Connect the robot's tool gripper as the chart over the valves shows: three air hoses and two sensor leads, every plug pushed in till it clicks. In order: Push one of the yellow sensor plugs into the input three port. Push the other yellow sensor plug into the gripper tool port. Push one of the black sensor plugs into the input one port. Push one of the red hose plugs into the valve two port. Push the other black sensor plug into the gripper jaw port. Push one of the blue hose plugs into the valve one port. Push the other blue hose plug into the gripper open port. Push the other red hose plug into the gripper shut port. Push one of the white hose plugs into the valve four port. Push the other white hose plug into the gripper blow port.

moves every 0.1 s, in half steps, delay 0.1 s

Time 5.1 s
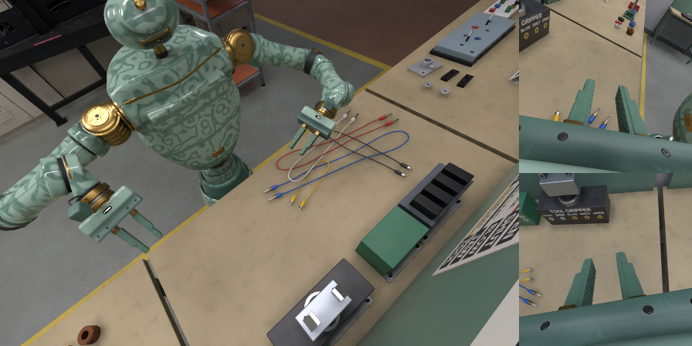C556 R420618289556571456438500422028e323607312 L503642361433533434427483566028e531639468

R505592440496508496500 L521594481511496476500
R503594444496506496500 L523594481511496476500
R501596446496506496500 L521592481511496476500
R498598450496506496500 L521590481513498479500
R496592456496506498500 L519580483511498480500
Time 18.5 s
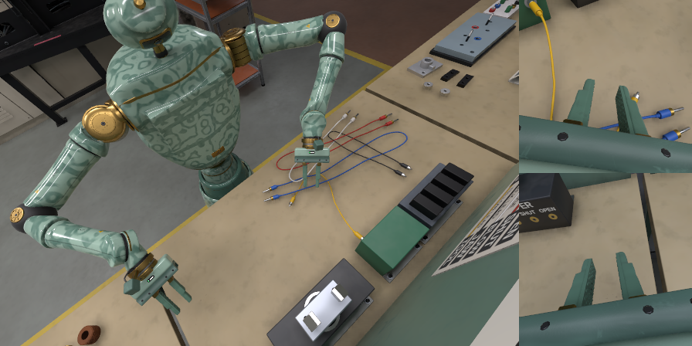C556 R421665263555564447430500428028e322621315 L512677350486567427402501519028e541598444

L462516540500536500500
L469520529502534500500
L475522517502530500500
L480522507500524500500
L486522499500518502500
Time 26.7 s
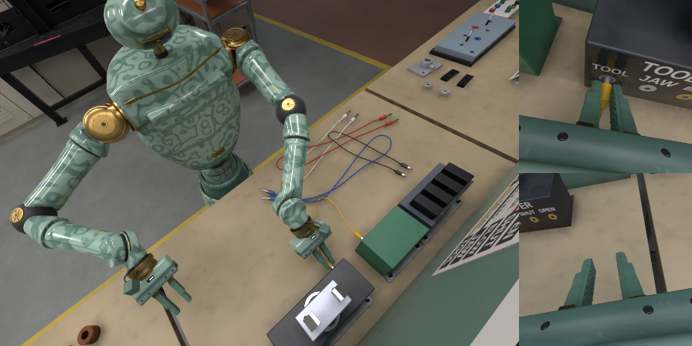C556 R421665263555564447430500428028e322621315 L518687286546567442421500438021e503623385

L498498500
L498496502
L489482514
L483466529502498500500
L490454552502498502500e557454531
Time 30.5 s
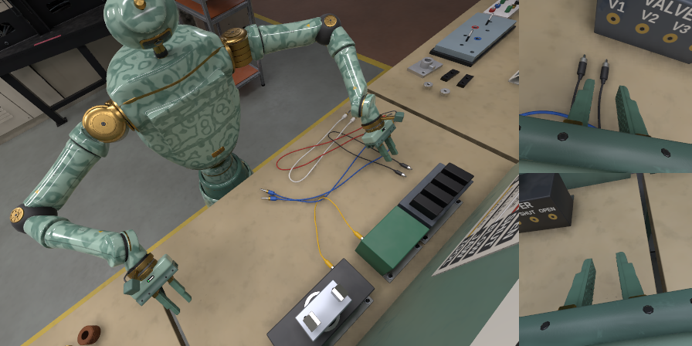C556 R421665263555564447430500428028e322621315 L588684373546573450426500433028e541606459

L519524481
L523536473500498500500
L525540473500496500500
L523538475
L519536481
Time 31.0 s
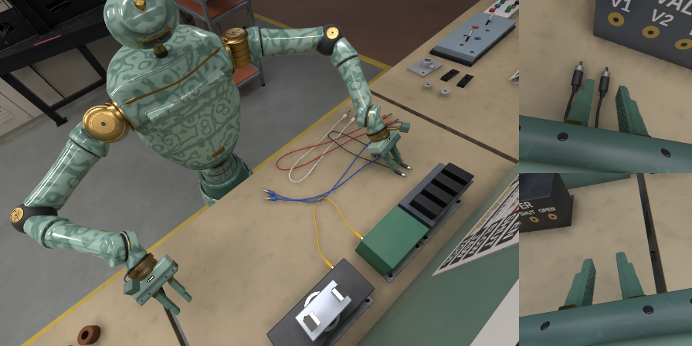C556 R421665263555564447430500428028e322621315 L594692367547573451428500431028e541610449

L513530487
L508522492
L504512498
hold
hold
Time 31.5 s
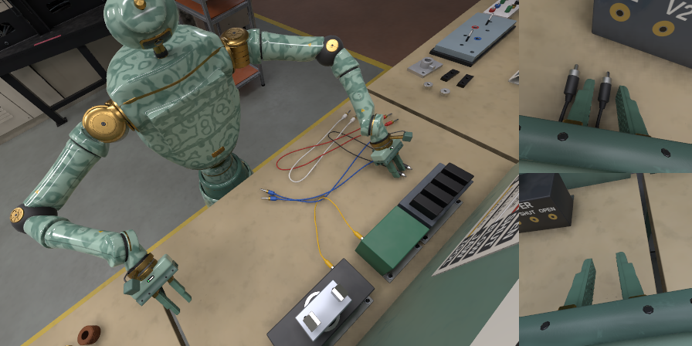C556 R421665263555564447430500428028e322621315 L597698364547573451428500431028e540615441

hold
L500500500500500500472
hold
hold
hold
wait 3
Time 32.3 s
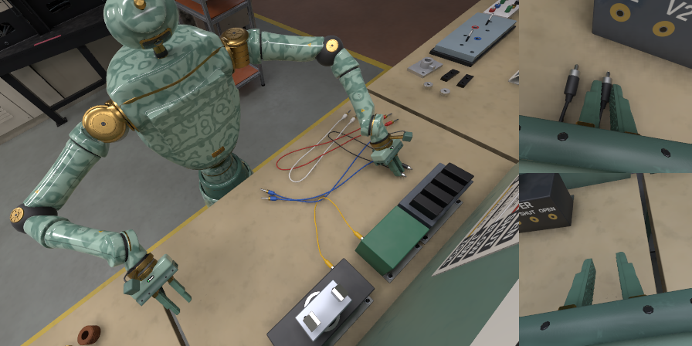C556 R421665263555564447430500428028e322621315 L597698364547573451428500431012e540615441

L500478502
L498454500
L490432494e507468524
L477426485500502500500e505468528
L453440468500504500500
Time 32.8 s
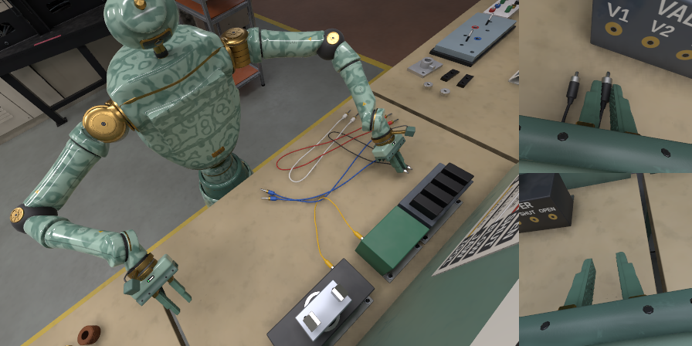C556 R421665263555564447430500428028e322621315 L596690364547573451428500431012e541610445

L432460451500506502500
L419480440500506500500
L413494440500504500500
L413500440500504500500
L415500440500506500500
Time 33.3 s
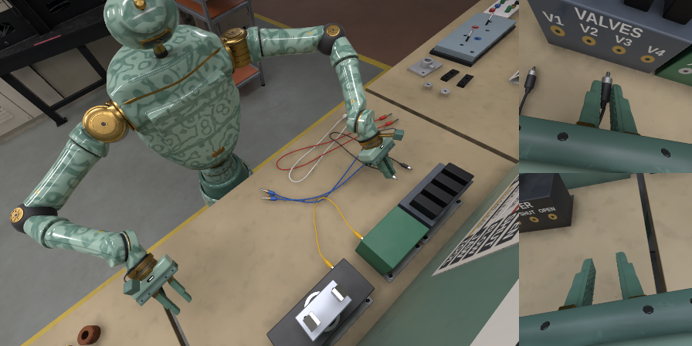C556 R421665263555564447430500428028e322621315 L578681351545573449425500434012e541607443

L419504436500506500500
L429508433
L455516434500504500500
L483524439
L502522452498504500500
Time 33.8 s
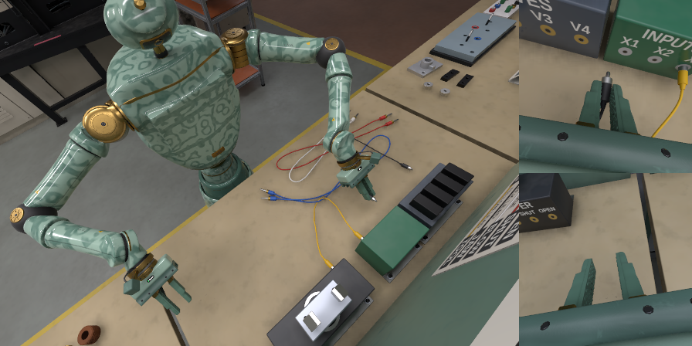C556 R421665263555564447430500428028e322621315 L559683334543573448422501437012e538610428

L511516470
L509508486
hold
hold
hold
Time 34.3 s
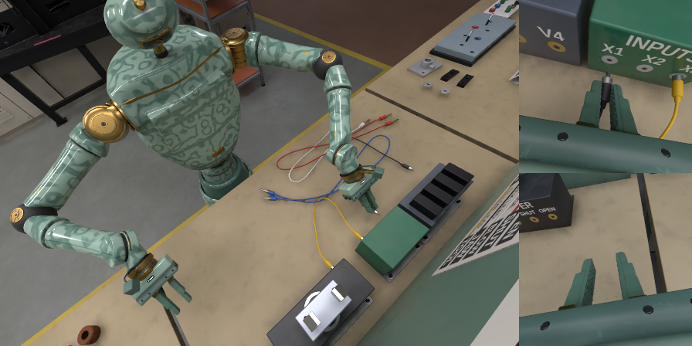C556 R421665263555564447430500428028e322621315 L560687326542573446421500438012e535613421

hold
hold
hold
hold
hold
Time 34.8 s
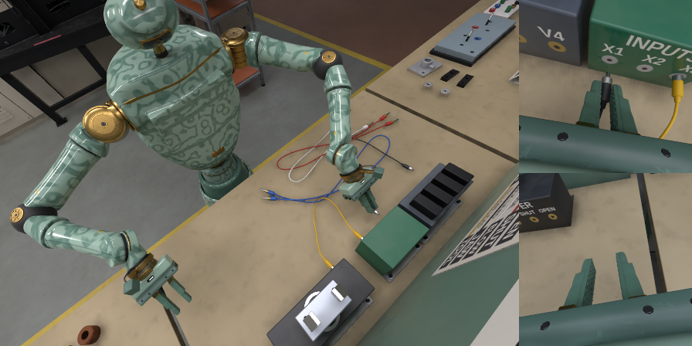C556 R421665263555564447430500428028e322621315 L560687326542573446421500438012e535613421

hold
hold
hold
hold
hold
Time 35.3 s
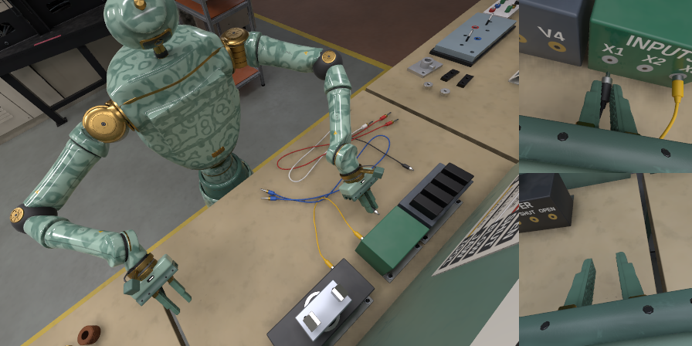C556 R421665263555564447430500428028e322621315 L560687326542573446421500438012e535613421

hold
hold
hold
L508500494498502498500
L515502489496502498500
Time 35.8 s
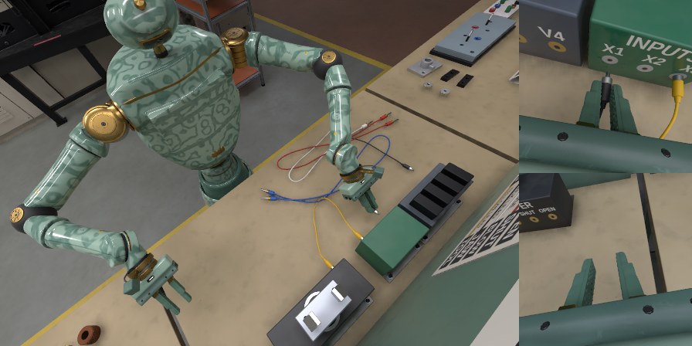C556 R421665263555564447430500428028e322621315 L560687326542573446421500438012e535613421

L513502489
L509498488
L508496490
L508498490
L509498488
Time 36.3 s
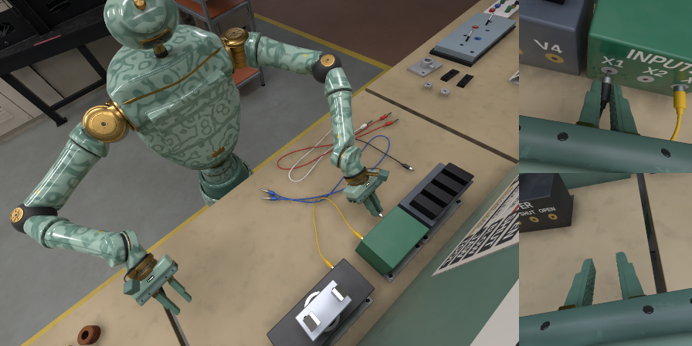C556 R421665263555564447430500428028e322621315 L563687323542572445421500439012e534614418

L513496489
L513496487
L515496485
hold
L510496490
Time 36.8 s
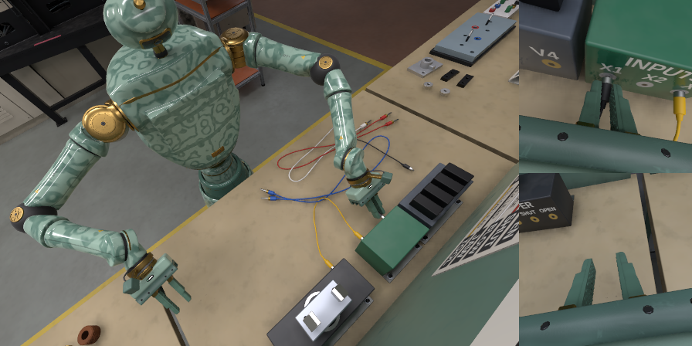C556 R421665263555564447430500428028e322621315 L564688321541573445421499439012e533615415

hold
hold
hold
hold
hold
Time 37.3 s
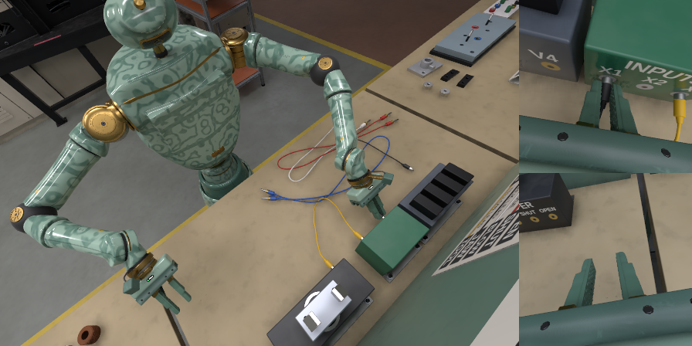C556 R421665263555564447430500428028e322621315 L564688321541573445421500439012e533615415

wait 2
L504498496e500496498
L500498500
hold
L500498500498500498500
hold
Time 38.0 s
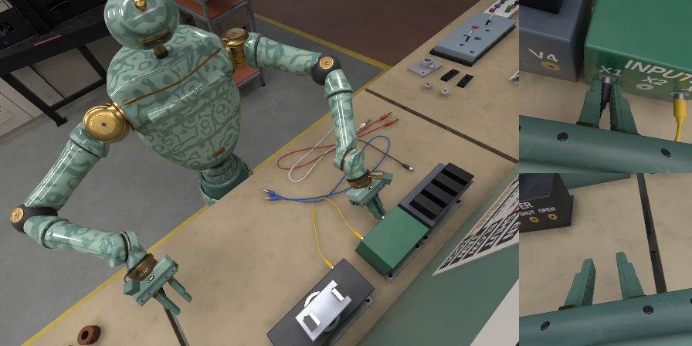C556 R421665263555564447430500428028e322621314 L564688321542572445421500439012e533614415

hold
hold
hold
hold
hold
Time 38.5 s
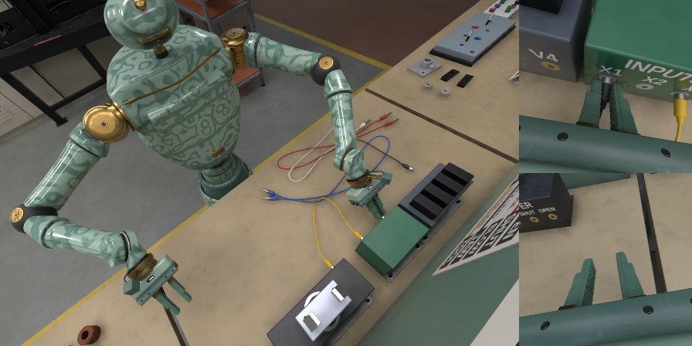C556 R421665263555564447430500428028e322621315 L564688321543572445421500439012e533614415

hold
hold
hold
hold
hold
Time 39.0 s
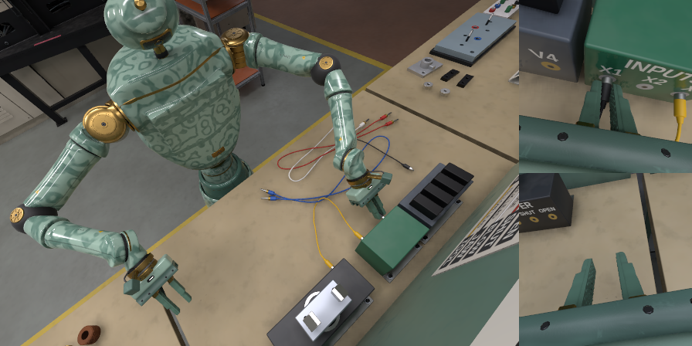C556 R421665263555564447430500428028e322621315 L564688321543572445421500439012e533614415

hold
hold
L500498500500500500516
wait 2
L498500502
L494490508500496500500
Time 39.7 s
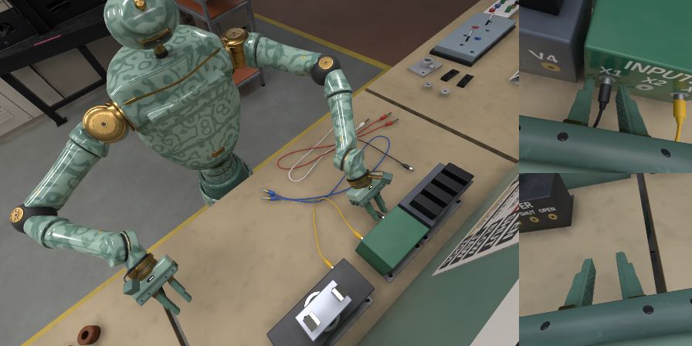C556 R421665263555564447430500428028e322621315 L564687321542572445421500439028e533614415

L487476519500490500500
L484462537498484498500
L485452555498476498500
L495458574498470498500
L512472591498468498500
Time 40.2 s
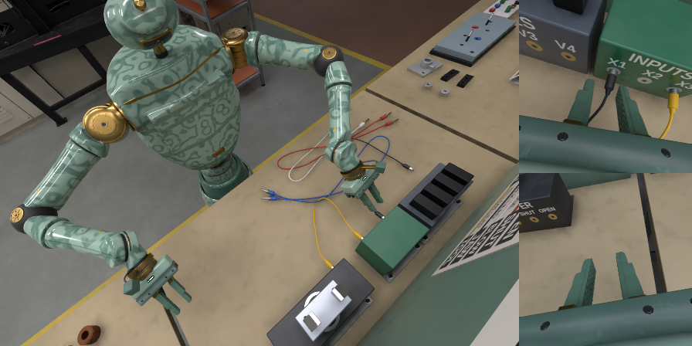C556 R421665263555564447430500428028e322621315 L562682327548571448427500432028e536610422

L525486601498468498500
L533496604498468498500
L535502604500468498500
L537504606500468498500e507496560
L537502606500468498500e505492562
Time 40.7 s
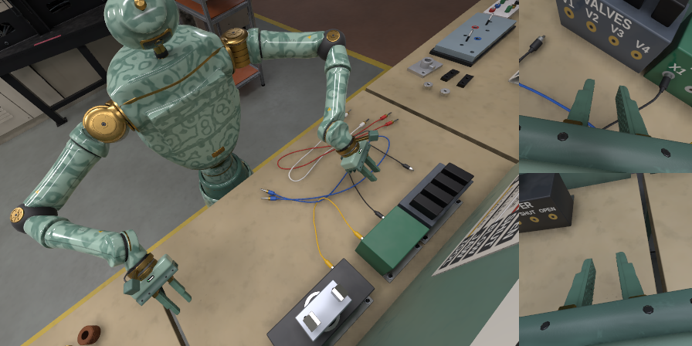C556 R421665263555564447430500428028e322621315 L567676352562569463449500414028e541608440

L537502606500470498500
L535504606500470496500
L535504606500468496500
L535502606500468498500
L535502604500468498500
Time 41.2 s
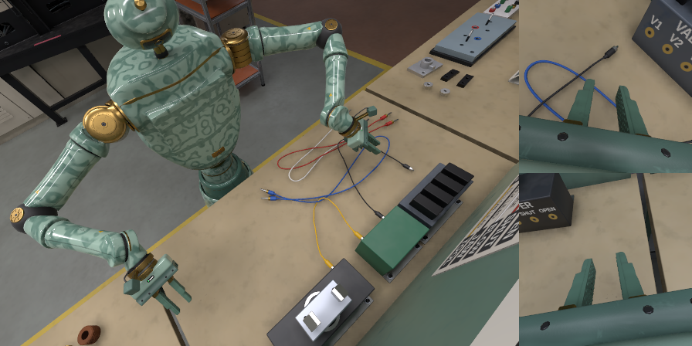C556 R421665263555564447430500428028e322621315 L578677383573566484478500402028e541608457

L535502606500468496500
L533504606502468496500
L533508598502468496500e490496538
L534514588500466496500e495496518
L531520570500468498500e498504506
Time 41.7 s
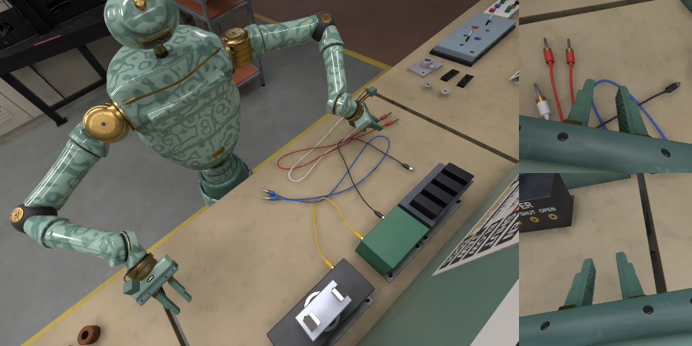C556 R421665263555564447430500428028e322621315 L587678410576564506508500400028e539608471

L524524549502472498500e502510490
L519522531502476498500
L513520519500482498500
L508512508500488498500
L502506504
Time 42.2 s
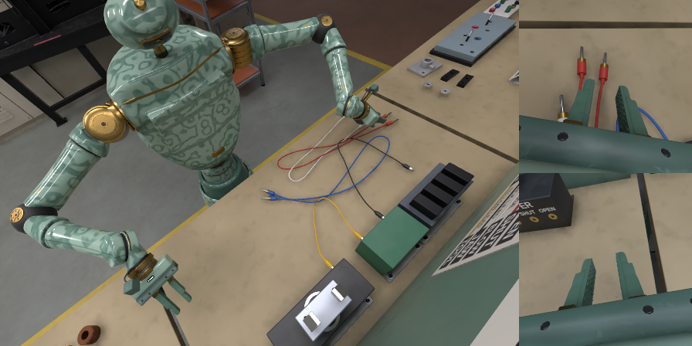C556 R421665263555564447430500428028e322621315 L594684423574563525532500405028e539610469

hold
hold
L500498500
L508504502
L520514505500498500500
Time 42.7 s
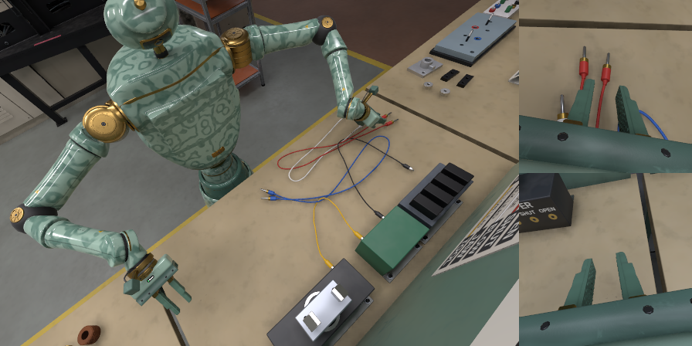C556 R421665263555564447430500428028e322621315 L595685423574562526534500406028e539610467

L532524509
L541530512500496500500
L541534514
L533534512
L524530509
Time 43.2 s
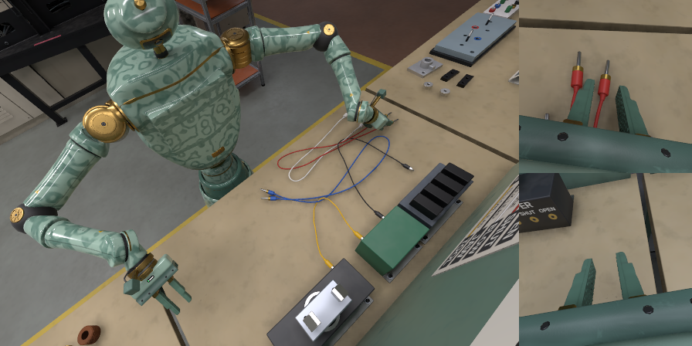C556 R421665263555564447430500428028e322621315 L604693426573562529536501407028e540614463

L516524507
L510516504
hold
hold
hold
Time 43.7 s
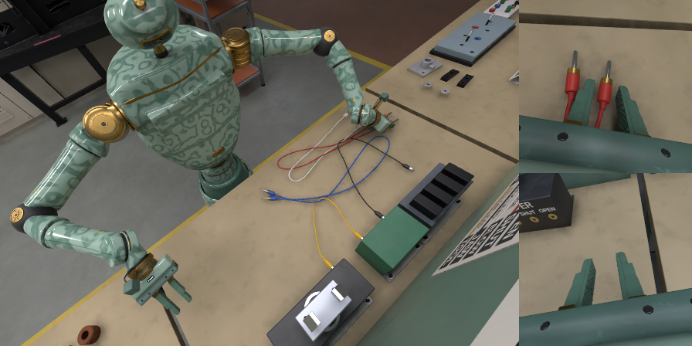C556 R421665263555564447430500428028e322621315 L607698427573562528536500407028e540617460

L500498500500498500472
hold
hold
hold
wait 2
L500476500498506500500
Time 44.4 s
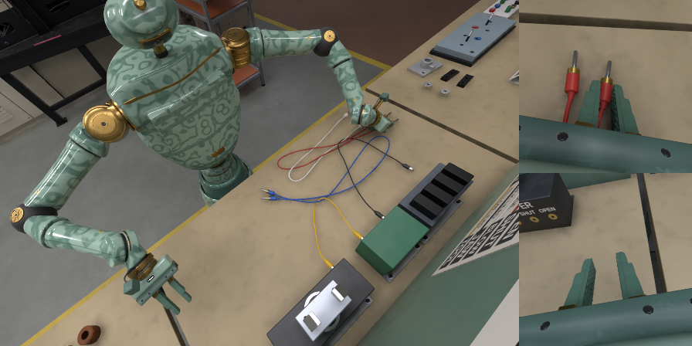C556 R421665263555564447430500428028e322621315 L607698427573562529537500407014e540617459

L500452498500512500500
L497436488500520500500
L493432476500526500500
L488444457500532500500e494472534
L481462441500536500500
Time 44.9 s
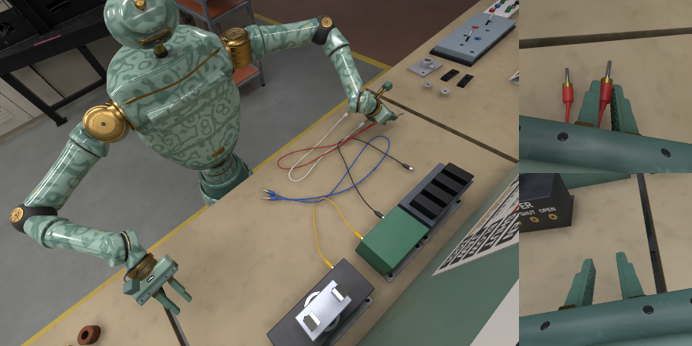C556 R421665263555564447430500428028e322621315 L607686424576563518523500403014e539611469

L475480429500538500500
L474494421500538500500
L472500419500536500500
L470500417500536500500
L470500417498538500500
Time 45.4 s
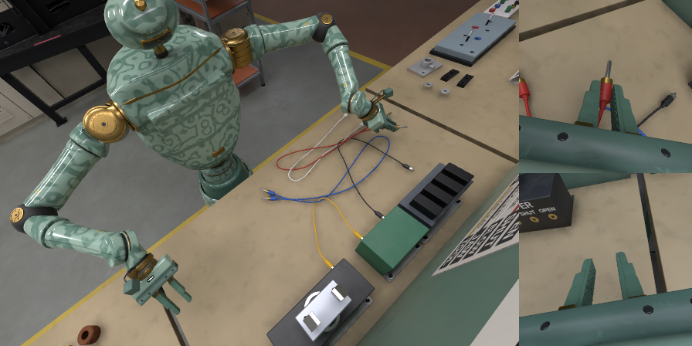C556 R421665263555564447430500428028e322621315 L599681402577563489486501401014e539609469

L468500418498538500500
L468502418500538500500e505496472
L468502418500538500500
L472502419500536500500
L476506423500536500500
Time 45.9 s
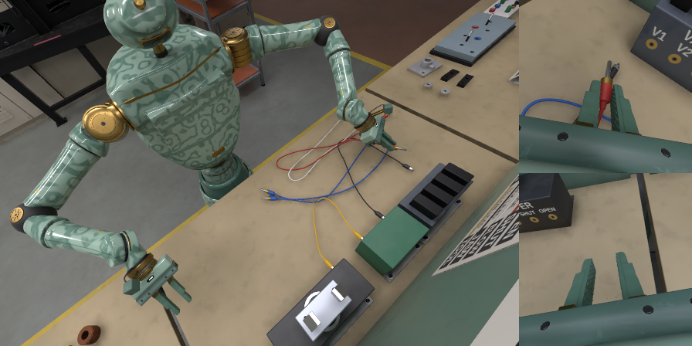C556 R421665263555564447430500428028e322621315 L591681380569563463452501412014e541608462

L483510425498538500500
L491514430498536500500
L501516440500532500500
L510518450500526500500
L514516465500520502500
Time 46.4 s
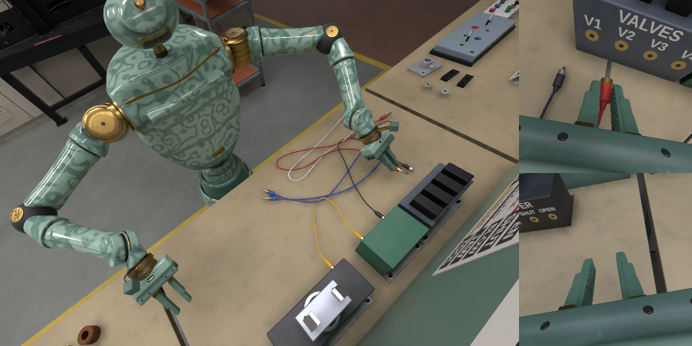C556 R421665263555564447430500428028e322621315 L588685361554562443427500432014e541610451

L511514476500514500500
L507506488500508500500
L502500498500502500500
hold
hold
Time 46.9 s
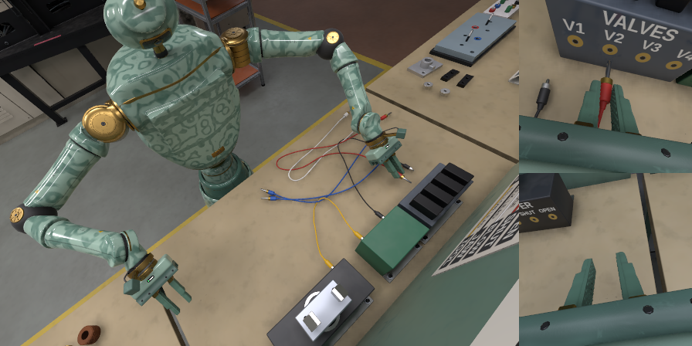C556 R421665263555564447430500428028e322621315 L590687356548563439421500439014e541611445

hold
hold
hold
hold
hold
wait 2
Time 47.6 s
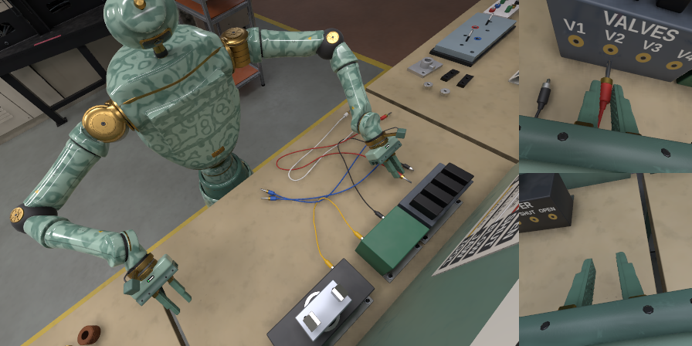C556 R421665263555564447430500428028e322621315 L590687356548563439421500438014e541611445

L508500494
L517500487500502500500
L515500485
L511498486
L509498488
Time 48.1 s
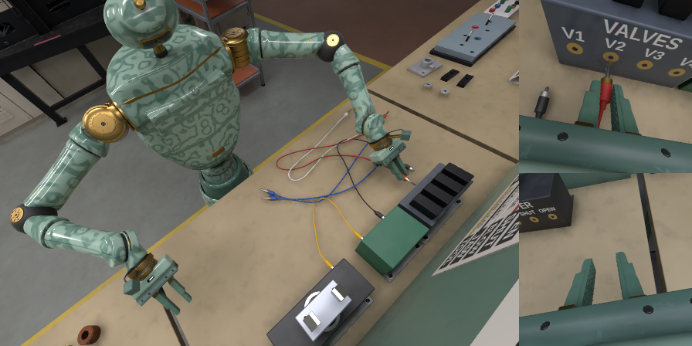C556 R421665263555564447430500428028e322621315 L593688353547563438421500439014e541611442

L511498488
L513500485
L515500483
L513500483
L515500483
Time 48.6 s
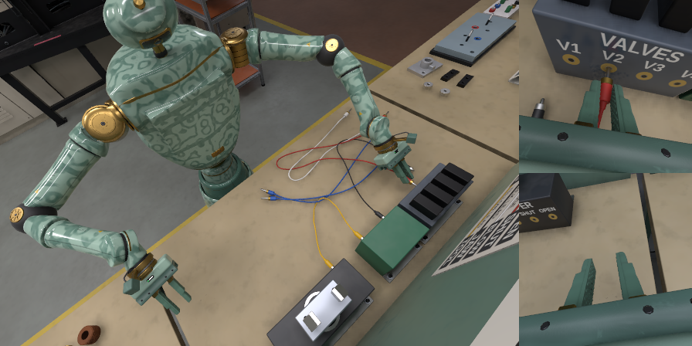C556 R421665263555564447430500428028e322621315 L596687350547563438421500439014e540611436

L515500483
L517500481
L519500479
L515500481
L511498488
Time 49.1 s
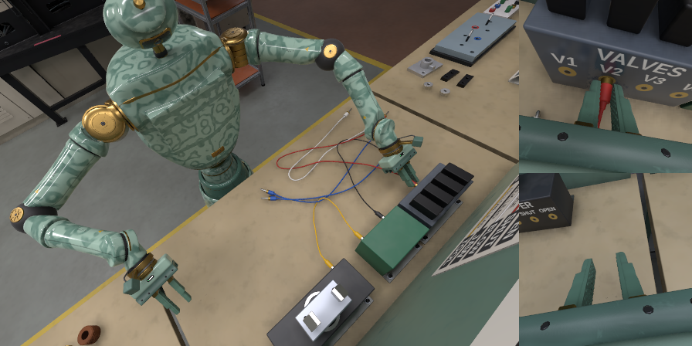C556 R421665263555564447430500428028e322621315 L598688346547563438421500439014e538611429

hold
hold
hold
hold
hold
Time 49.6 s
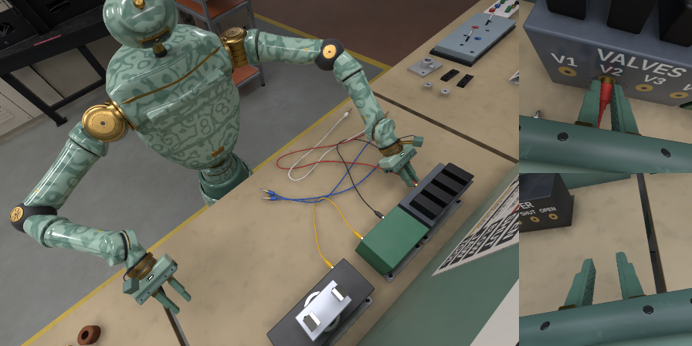C556 R421665263555564446430500428028e322621315 L598687347547563439421500439014e538610427

hold
hold
L504500494
L500500500
L498500500
hold
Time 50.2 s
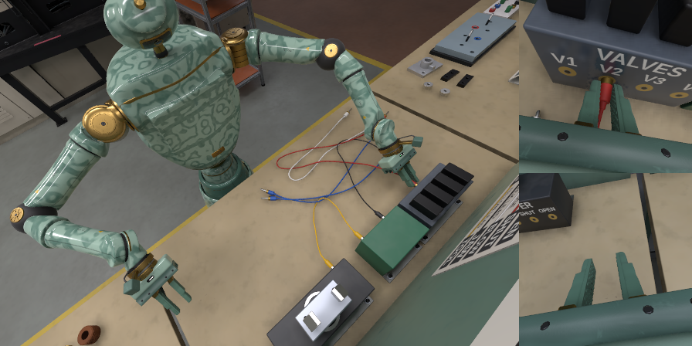C556 R421665263555564447430500428028e322621315 L598688346548563439421500439014e539611429

hold
hold
hold
hold
hold
